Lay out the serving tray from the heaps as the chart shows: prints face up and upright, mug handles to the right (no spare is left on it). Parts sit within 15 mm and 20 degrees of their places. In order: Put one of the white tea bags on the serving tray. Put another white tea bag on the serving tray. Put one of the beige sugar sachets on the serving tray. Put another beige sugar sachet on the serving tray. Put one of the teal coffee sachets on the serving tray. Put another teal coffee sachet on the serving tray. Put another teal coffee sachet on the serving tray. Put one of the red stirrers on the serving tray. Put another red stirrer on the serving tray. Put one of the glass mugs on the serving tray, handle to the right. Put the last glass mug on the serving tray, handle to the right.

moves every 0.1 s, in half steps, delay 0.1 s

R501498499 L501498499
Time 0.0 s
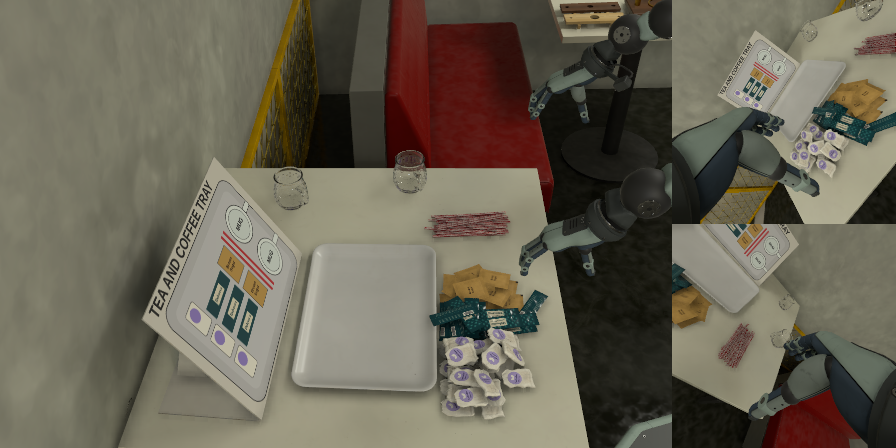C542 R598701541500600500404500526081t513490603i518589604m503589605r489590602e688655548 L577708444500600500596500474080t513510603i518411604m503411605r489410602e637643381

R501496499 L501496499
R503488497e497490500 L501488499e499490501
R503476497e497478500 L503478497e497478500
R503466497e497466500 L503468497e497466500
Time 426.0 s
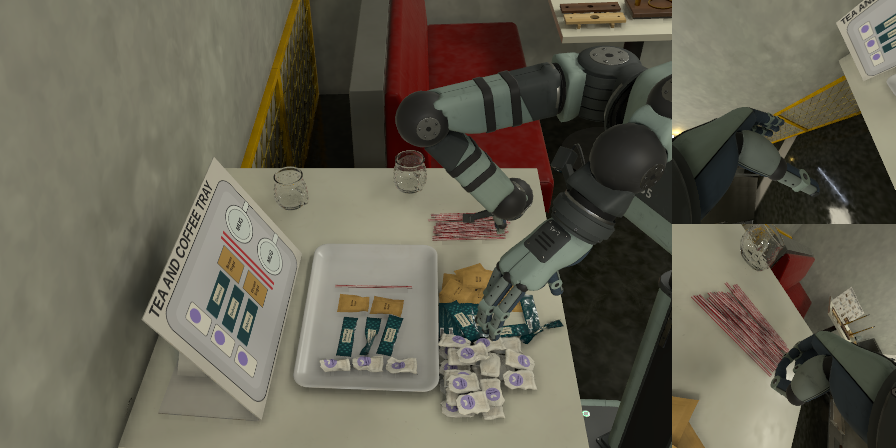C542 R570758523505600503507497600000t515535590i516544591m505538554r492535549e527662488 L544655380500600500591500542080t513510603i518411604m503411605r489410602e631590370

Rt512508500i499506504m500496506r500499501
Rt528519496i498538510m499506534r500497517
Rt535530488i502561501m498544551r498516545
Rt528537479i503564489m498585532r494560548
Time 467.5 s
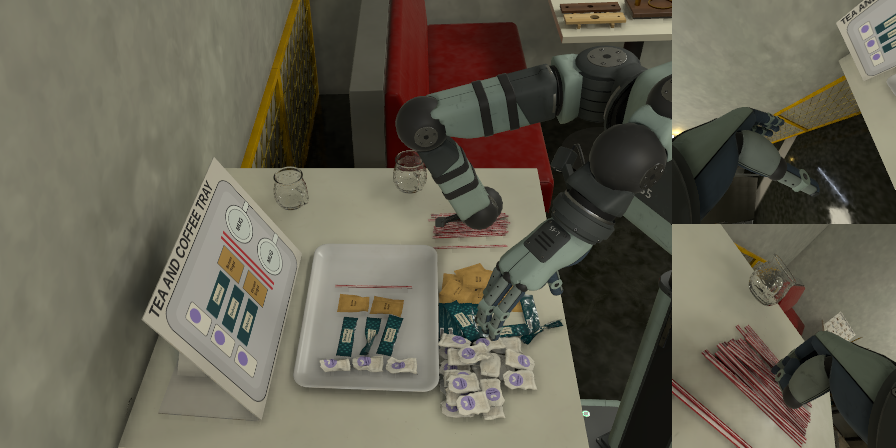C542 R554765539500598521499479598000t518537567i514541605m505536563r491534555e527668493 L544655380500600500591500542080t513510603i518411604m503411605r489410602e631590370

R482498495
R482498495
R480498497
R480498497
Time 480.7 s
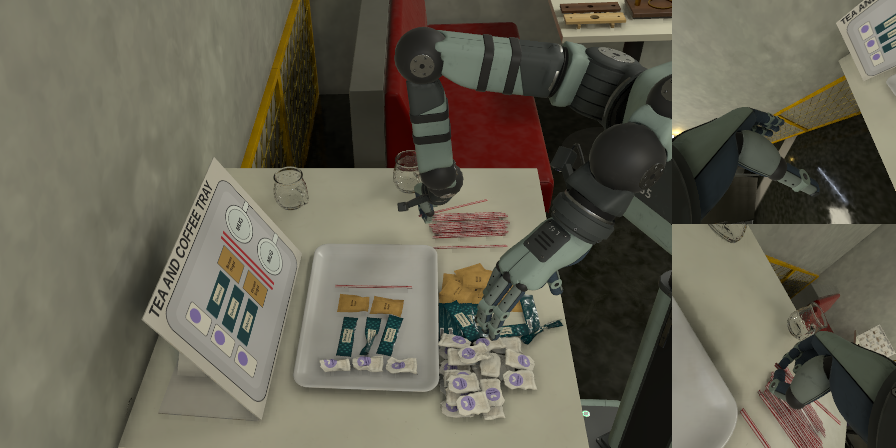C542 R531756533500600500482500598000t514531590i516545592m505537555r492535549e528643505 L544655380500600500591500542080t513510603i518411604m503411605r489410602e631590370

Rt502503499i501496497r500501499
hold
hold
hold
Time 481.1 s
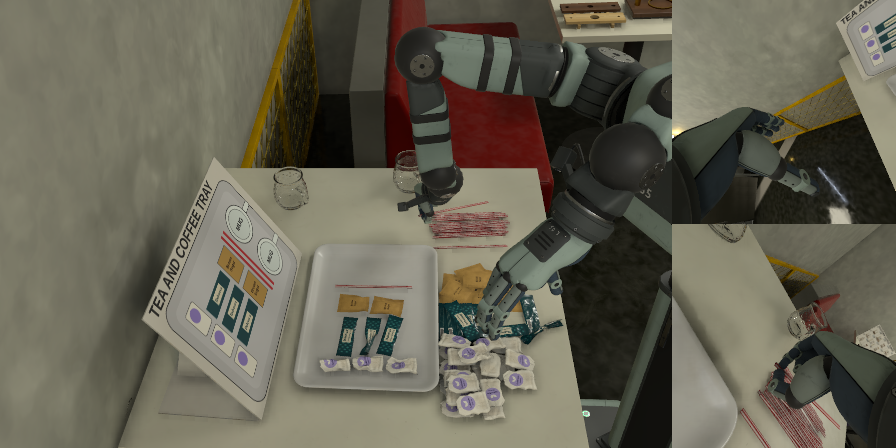C542 R531756533500600500482500598000t515530590i516544591m505537555r492536548e528643505 L544655380500600500591500542080t513510603i518411604m503411605r489410602e631590370

hold
hold
hold
hold
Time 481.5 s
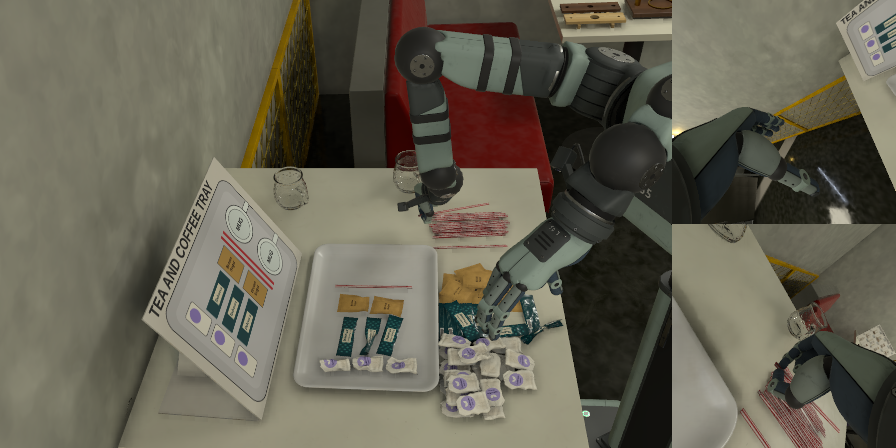C542 R531756533500600500482500598000t516530590i516544591m505537555r492536548e528643505 L544655380500600500591500542080t513510603i518411604m503411605r489410602e631590370

hold
hold
hold
hold
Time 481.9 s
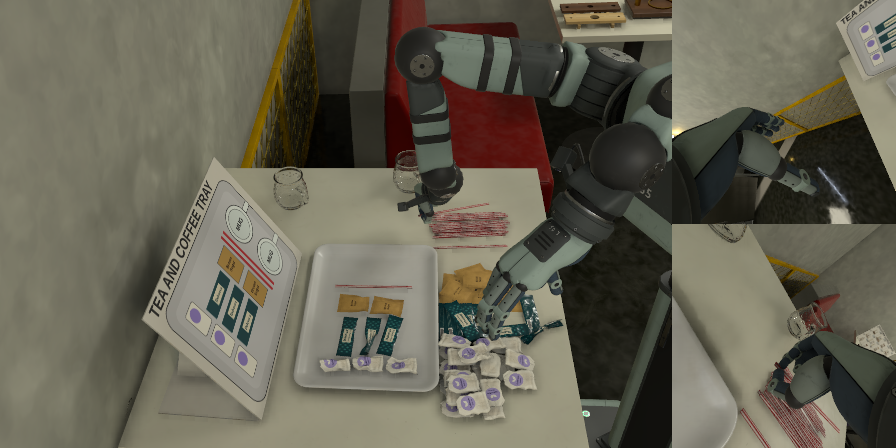C542 R531756533500600500482500598000t516530590i516544591m505537555r492536548e528643505 L544655380500600500591500542080t513510603i518411604m503411605r489410602e631590370

hold
R488498487501504501500
R471498472501506501500
R453500456501510501500
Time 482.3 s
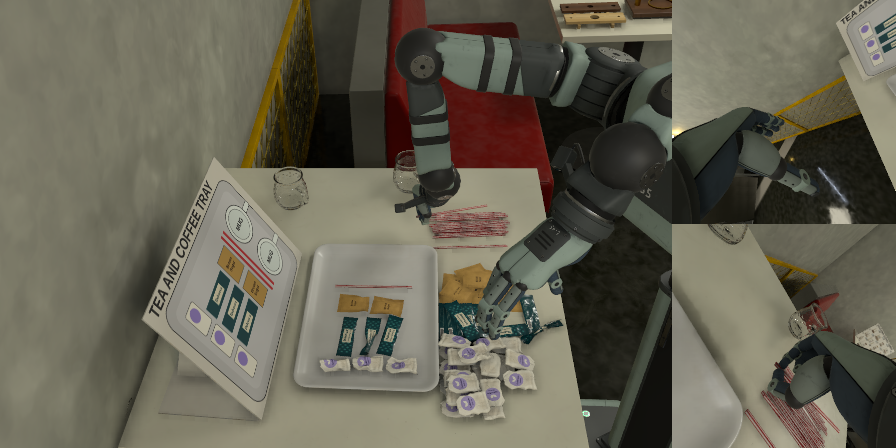C542 R529756531500600500484500599000t516530590i516544591m505537555r492536548e528643504 L544655380500600500591500542080t513510603i518411604m503411605r489410602e631590370

R438500443501516501500
R428498433503518503500t500504498i501497498
R423498430503518503500
R421498432503518503500
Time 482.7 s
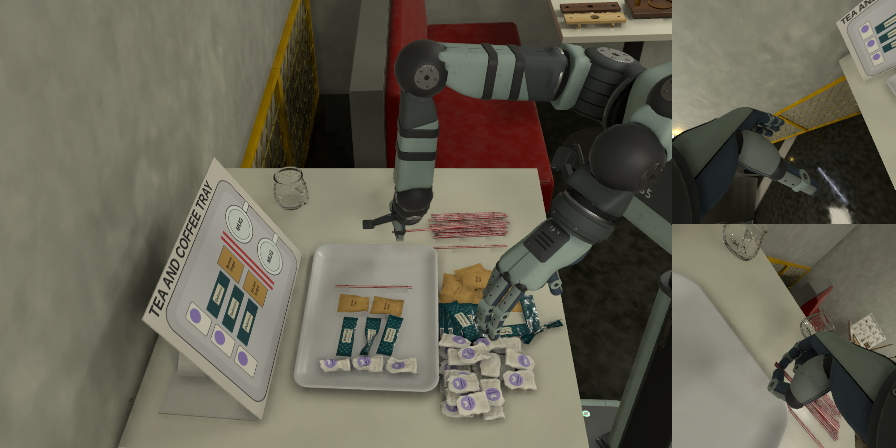C542 R514756518498600502496498600000t515530590i516544591m505537555r492536548e527643495 L544655380500600500591500542080t513510603i518411604m503411605r489410602e631590370

R423498430503518503500
R423498430503518503500
R424500432503518503500
R431504436503518503500
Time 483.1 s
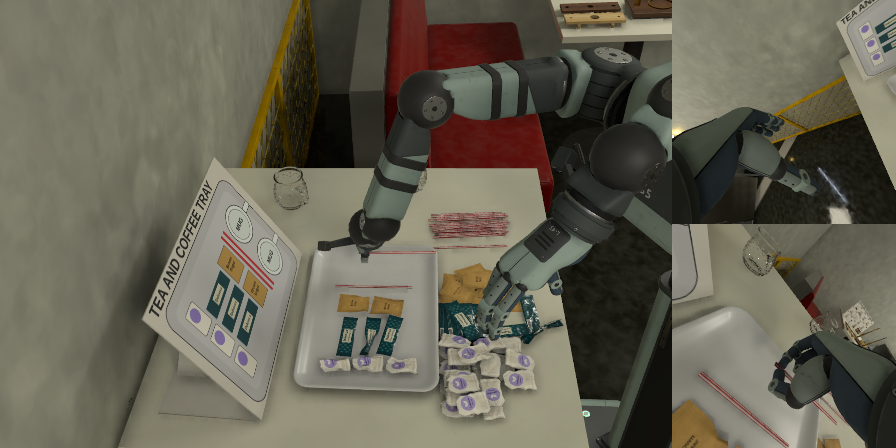C542 R496756503497600505510496599000t515530590i517545591m505537555r492536548e528650483 L544655380500600500591500542080t513510603i518411604m503411605r489410602e631590370

R439508445503518503500
R457522461
R478534477500504503500
R493538490
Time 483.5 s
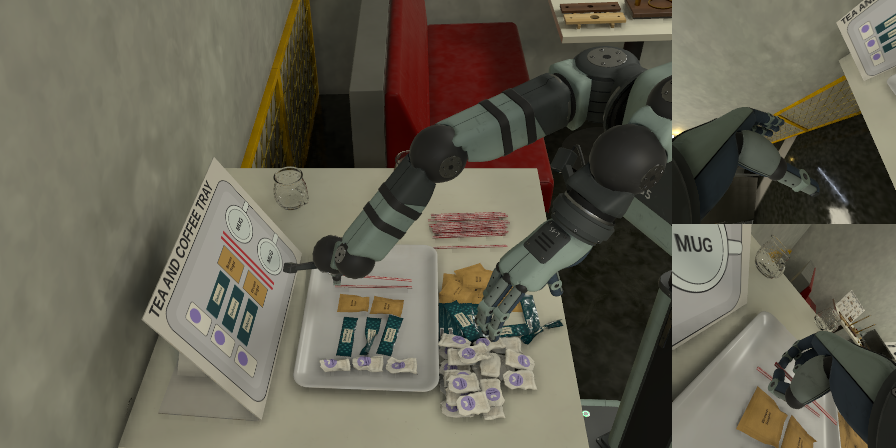C542 R485760493497600507520494598000t515530590i517545591m505537555r492536548e532667471 L544655379500600500591500542080t513510603i518411604m503411605r489410602e631590370

R501536499
R503530503
R503522503
hold
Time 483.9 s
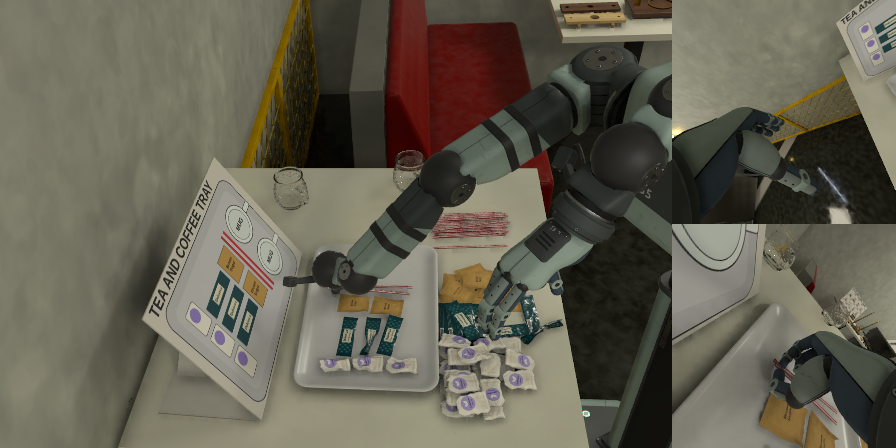C542 R484768492496600507521494598000t515530590i517545591m505537555r492536548e535680469 L544655380500600500591500542080t513510603i518411604m503411605r489410602e632590370

R503500500
hold
hold
hold
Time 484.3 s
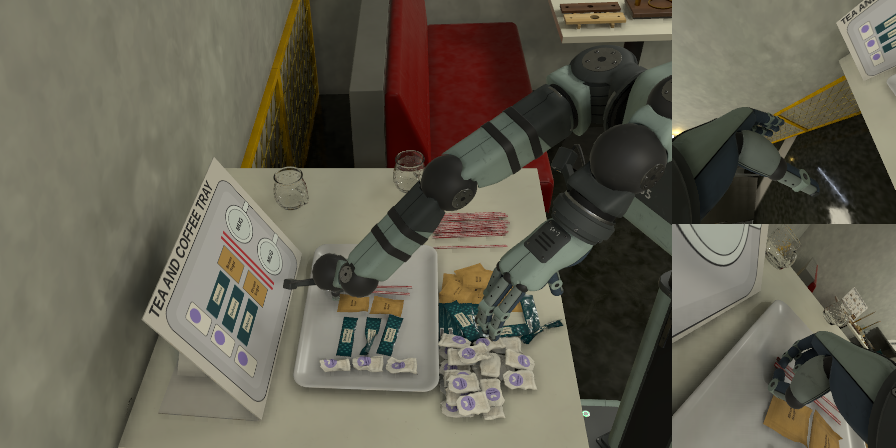C542 R484769492496600507520494598000t515530590i517545591m505537555r492536548e536681469 L544655379500600500591500542080t513510603i518411604m503411605r489410602e631590370

hold
R504496502
R506496503
hold
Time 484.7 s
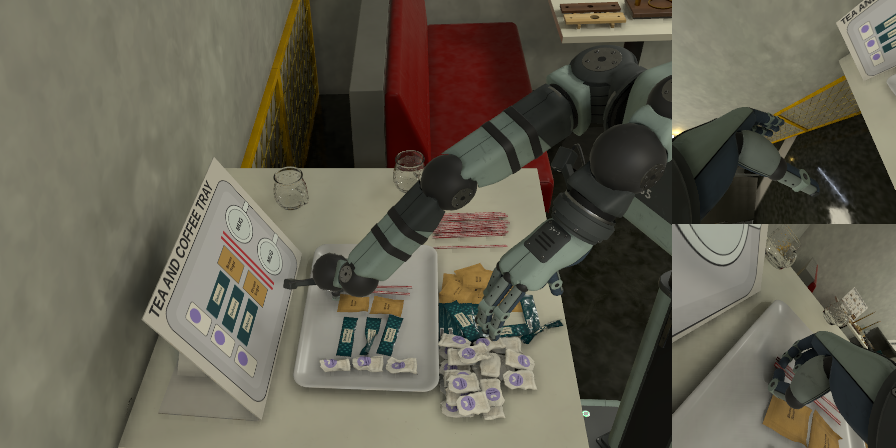C542 R484768492496600507520494598000t515530590i517545591m505537555r492536548e536681469 L544655379500600500591500542080t513510603i518411604m503411605r489410602e631590370

hold
hold
hold
hold
